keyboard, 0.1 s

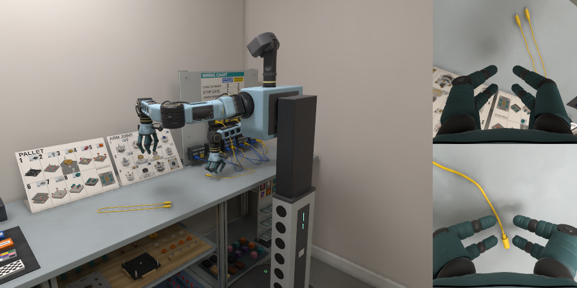R -13 596 1595, 3 100 -2, -60 0 -80, 22, tips 19 -19 109, 19 19 109, -19 19 109, -19 -19 109. L -341 376 1358, -1 100 0, -37 0 -93, 24, tips 18 20 131, 19 -20 131, -19 -20 131, -19 20 131. Base. Camera 626, -1 25 97, 100 2 0

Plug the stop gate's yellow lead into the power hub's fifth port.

R> a2 f7 w3 q3 z3
